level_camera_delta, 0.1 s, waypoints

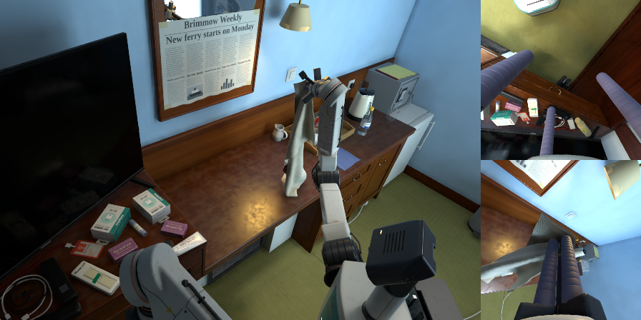R 343 568 1251, -13 35 93, -25 -92 31, 9. L -100 724 286, 0 100 0, -7 0 -100, 116. Camera 1205, 6 62 78, 100 -9 0

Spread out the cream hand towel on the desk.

R472529464492498511496 L500500501500500500500
